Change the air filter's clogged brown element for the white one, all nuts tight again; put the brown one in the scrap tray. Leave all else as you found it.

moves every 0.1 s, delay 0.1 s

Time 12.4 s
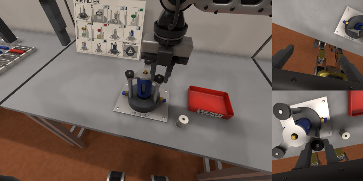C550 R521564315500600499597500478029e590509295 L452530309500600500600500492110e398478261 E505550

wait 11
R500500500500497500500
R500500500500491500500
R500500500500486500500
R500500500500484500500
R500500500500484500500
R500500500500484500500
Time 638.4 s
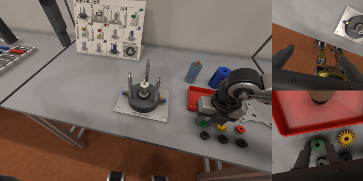C550 R566605298500600500597500478032e626535261 L452530309500600500600500492110e398478261 E505550

R500500500500500500493
hold
R500500500500500500493
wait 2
R500496500
R501491500
R501488500
R500487499
R500483500
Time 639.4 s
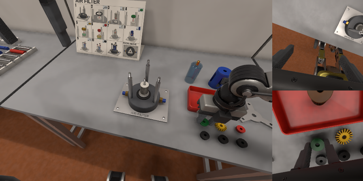C550 R567602298500600500597500477031e626534260 L452530309500600500600500492110e398478261 E505550

R501478501
R500471500
R499465499
R499460500
R500457501e499482501
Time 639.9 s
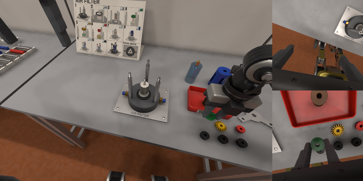C550 R567588298500600500597500478031e627530259 L452530309500600500600500492110e398478261 E505550

R497455503
R492456506
R485459510
R479462513
R471467513
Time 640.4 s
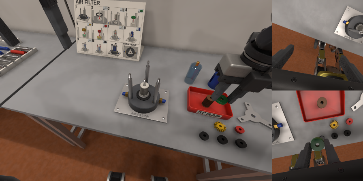C551 R561566298500600500597500477031e622522261 L449532307500600500600500491110e395478259 E505550

R465472514e473480533
R461481518
R458488521
R456494522
R455497522
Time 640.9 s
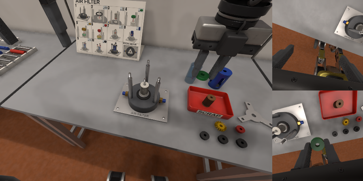C551 R542552307501600499597499477031e607512280 L449531307500600500600500491110e395478259 E505550

R455500520e460492526
R457502519
R458501520
R461501520
R469510517
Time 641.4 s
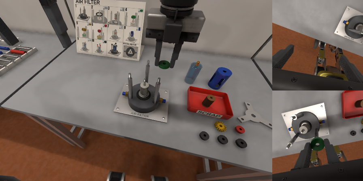C551 R518552318501600499597499477031e585509293 L449531307500600500600500491110e395478259 E505550

R479520512
R490525506
R498525502
R501523500
R501519501
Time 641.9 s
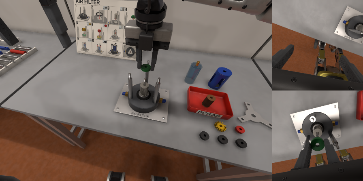C551 R508562323500600500597500477031e575514298 L449531307500600500600500491110e395478259 E505550

R500514500
R500509500
R500507499
R499507499
R499507500
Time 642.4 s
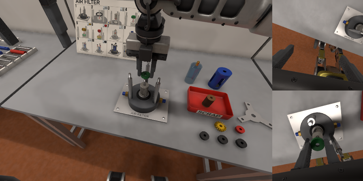C551 R508569323500600500597500477031e576517298 L449531307500600500600500491110e395478259 E505550

R500506500
hold
hold
R500500500
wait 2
R500501500
R500502500
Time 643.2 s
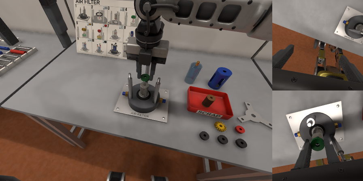C551 R508571323500600500597500477031e576519298 L449531307500600500600500491110e395478259 E505550

R500503500
R500503500
R500503500
R500503500
R499503500
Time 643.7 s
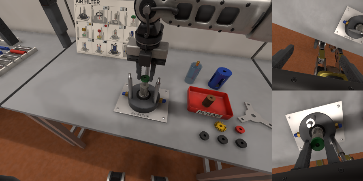C551 R508572323500600500597500477031e576519299 L449531307500600500600500491110e395478259 E505550

R499503500
R499503500
R500503501
R500503500
R500503500
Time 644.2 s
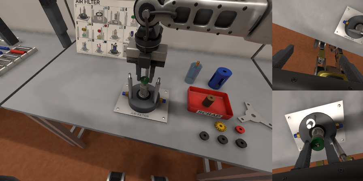C551 R508574323500600500597500477031e576520299 L449531307500600500600500491110e395478259 E505550

R501504500
R501504500
R500505500
R500500500
hold
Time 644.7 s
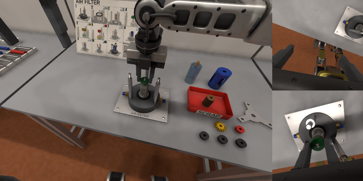C551 R508575323500600500597500477031e576521299 L449531307500600500600500491110e395478260 E505550

hold
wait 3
R501500500
R501499499
R501500499
hold
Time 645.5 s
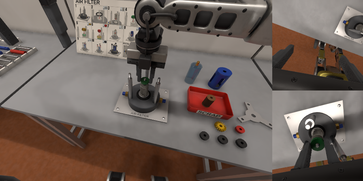C551 R508575323500600500597500477031e576520299 L449531307500600500600500491110e395478259 E505550

R500502500
R500503501
R500504501
R500500500
hold
hold
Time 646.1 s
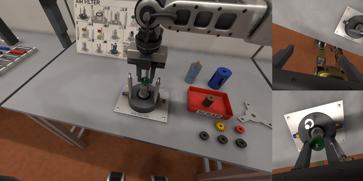C551 R508575323500600500597500477031e576521299 L449531307500600500600500491110e395478259 E505550

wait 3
R500500501
R500502501
R500503500
R500504500
R500505500
hold
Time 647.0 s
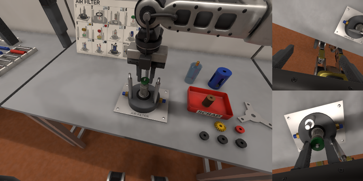C551 R508575323500600500597500477031e576521299 L449531307500600500600500491110e395478259 E505550

R500504500
hold
hold
R501504500
R500504499
hold
R499504499
hold
R499503500
R499504501
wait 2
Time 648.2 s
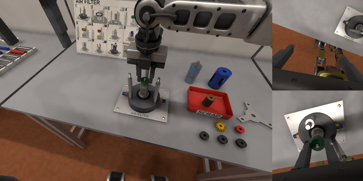C551 R508575323500600500597500477031e576521299 L449531307500600500600500491110e395478259 E505550

R500501500
R500502500
R500503500
R500504500
R500504500
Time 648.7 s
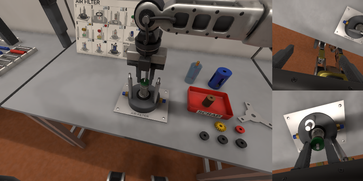C551 R508577323500600500597500477031e576521299 L449531307500600500600500491110e395478259 E505550

R500504500
R500504500
R500504500
R500504500
R500504500
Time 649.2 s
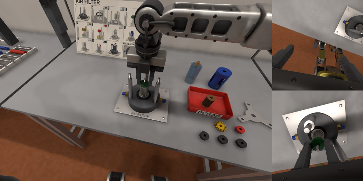C551 R508579323500600500597500477031e576523299 L449531307500600500600500491110e395478259 E505550

R500504500
R500504500
R500505500
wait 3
R500504500499500499500
hold
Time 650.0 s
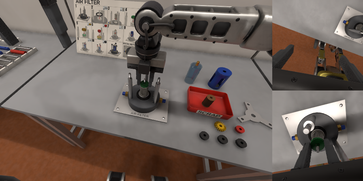C551 R508579323500600500597500477031e576523299 L449531307500600500600500491110e395478260 E505550

R500500501500500500500
hold
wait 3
R500500500500500500515
hold
hold
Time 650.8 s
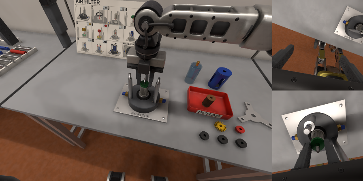C551 R508579323501600499597499477031e576523299 L449531307500600500600500491110e395478259 E505550

hold
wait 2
R500496500500500500504
R500492500
R500487500
R500483500
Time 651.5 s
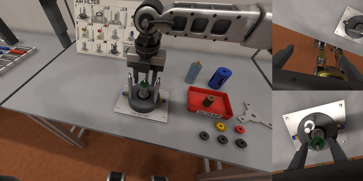C551 R508578323501600500597499477050e576522299 L449531307500600500600500491110e395478259 E505550

R501477500
R501472500
R500466499
R500463498
R509466495
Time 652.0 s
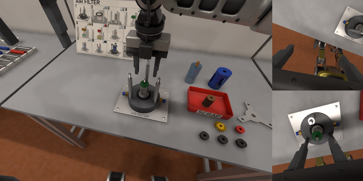C551 R509566323500600500597499477050e575516298 L449531307500600500600500491110e395478259 E505550

R522473491
R534486485
R541499481500500500500
R544505480
R545505480500500500500
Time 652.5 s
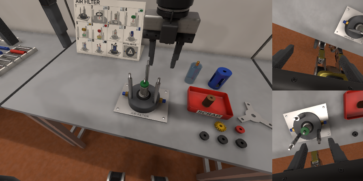C551 R521553317500600500597500477050e588511293 L449531307500600500600500491110e395478259 E505550

R545506481e541505472
R544508482
R544512483 L500500500
R544516483
R542519483
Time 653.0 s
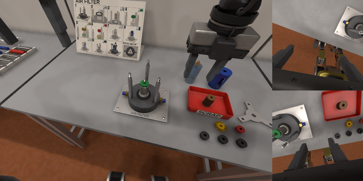C551 R545557307500600500597500477050e610516277 L449531307500600500600500491110e395478259 E505550

R540520482
R538521483
R537522485
R535525487
R531530489500500500500
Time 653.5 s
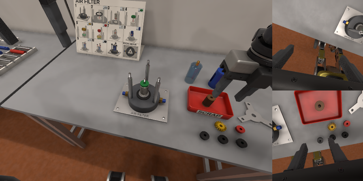C551 R567568298500600500597500477050e625524256 L449531307500600500600500491110e395478259 E505550

R525535490
R519539490
R513538493
R508534497e501503493
R503530501
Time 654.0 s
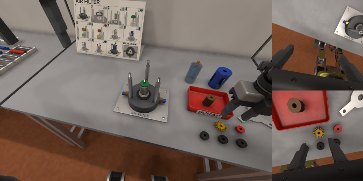C551 R579587293500600500597500478050e629530241 L449531307500600500600500491110e395478259 E505550

R500526502
R499521501
R500515499
R500512499
R500509500
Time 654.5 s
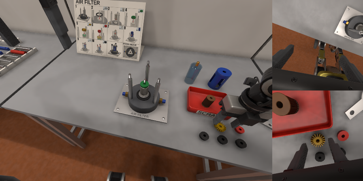C551 R580601293500600500597500478050e629533242 L449532307500600500600500491110e395478259 E505550

R500505501
hold
R500500500
hold
R500500500500500500496
R500501500
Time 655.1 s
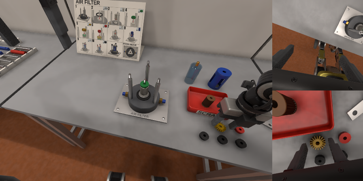C551 R580603293500600500597500478050e629533242 L449532307500600500600500491110e395478259 E505550

R500502499
R500502499
R500503500
R500504500
R500504500
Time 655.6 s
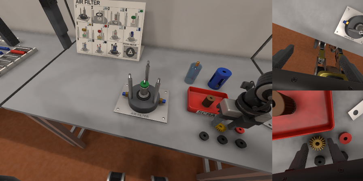C551 R580604293500600500597500477046e629533242 L449532307500600500600500491110e395478259 E505550

R500503500
R500503500
hold
R499502500
R499502500
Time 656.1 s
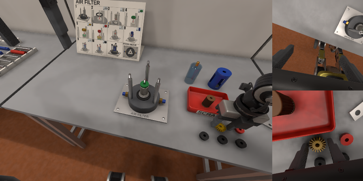C551 R580606293500600500597500477046e629534242 L449532307500600500600500491110e395478259 E505550

R500502500
hold
hold
hold
R500500500500500500493
hold
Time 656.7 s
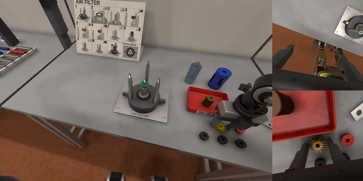C551 R580607293500600500597500478046e629534243 L449532307500600500600500491110e395478259 E505550

R500500500500500500493
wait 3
R500500500500500500493
hold
hold
R500496500
R500492499
R500489499
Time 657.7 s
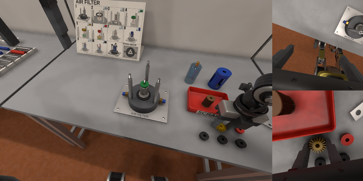C551 R580605293500600500597500477038e629534242 L449532307500600500600500491110e395478259 E505550

R500487500
R500482501
R500476501
R500471500
R500466500
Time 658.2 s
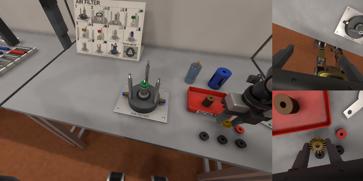C551 R580596293500600500597500478038e629532241 L449532307500600500600500491110e395478259 E505550

R499461499
R498457499
R495455502
R491455505e496487515
R485458508
